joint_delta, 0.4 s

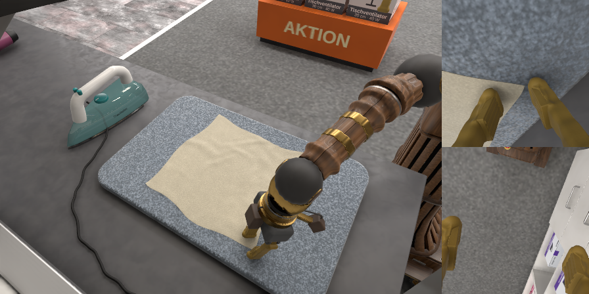R joints 154 2 57 87 -23 -80 58, 363 23 1151, 0 0 -100, 0 100 0, 100. L joints 123 45 -55 43 40 -60 -33, 380 799 950, 22 20 -96, -67 74 0, 28. Torso joints 338. Camera 281 1039 1532, 38 -55 -75, -84 -54 -3

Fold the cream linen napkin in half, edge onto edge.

R499498500498500500500500 L496489506516502511502485
